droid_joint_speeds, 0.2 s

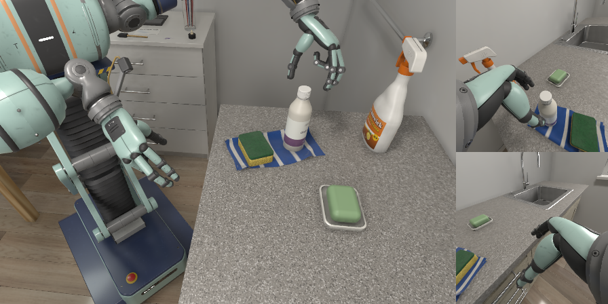R joints 87 20 -87 120 -141 88 -46, 507 73 103, 22 53 -82, 93 -37 0, 96, tips 15 -12 123, 24 104 125, 6 106 125, -10 40 66. L joints -30 107 36 99 95 -51 47, 569 433 187, 11 -33 -94, -95 -30 0, 75, tips 15 -2 125, 24 -91 126, 7 -92 125, -10 -40 66. Torso joints 379. Camera 915 -92 531, -56 45 -70, 63 78 0

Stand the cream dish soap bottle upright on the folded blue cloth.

[0.00, 0.00, 0.00, 0.00, 0.00, 0.00, 0.00, 0.00, 0.000, 0.000, 0.000, 0.000, 0.000, 0.000, 0.000, 0.000, 0.000, 0.000, 0.000, 0.000, 0.55, -0.43, 0.02, 0.14, -0.05, -0.60, -0.20, 0.22, 0.000, 0.000, 0.000, 0.000, 0.000, 0.000, 0.000, 0.000, 0.000, 0.000, 0.000, 0.000, 0.000]
